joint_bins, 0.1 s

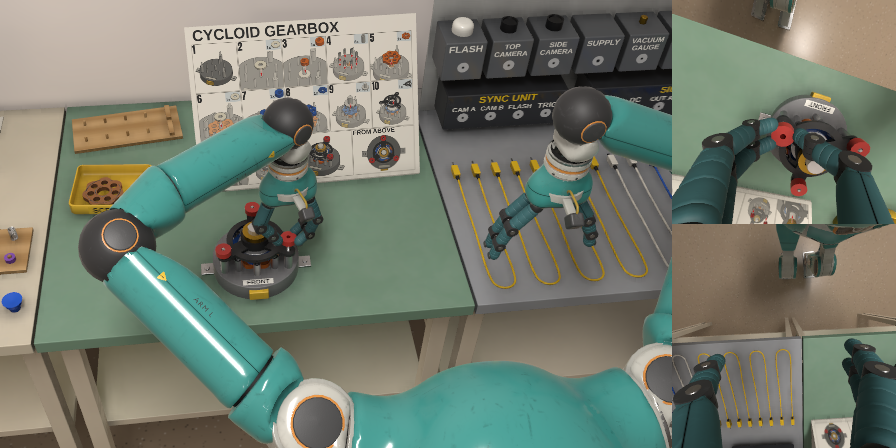R joints 139 66 -47 117 131 -115 7, 346 -136 205, 0 0 -100, 0 100 0, 126, tips 0 -75 146, 12 74 147, -12 74 147. L joints 153 81 -98 107 -64 92 160, 487 224 105, 1 0 -100, -25 97 0, 15, tips 0 18 145, 12 -14 146, -12 -15 147. Torso joints 279. Base. Camera -420 301 1081, 68 -12 -72, -13 -99 4

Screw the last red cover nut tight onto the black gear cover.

128 128 128 128 128 128 128 255 128 128 128 128 128 128 128 128 128 127 128 128 128 128 127 128 0 128 128 128 128 128 128 128 128 128 128 128 128 128
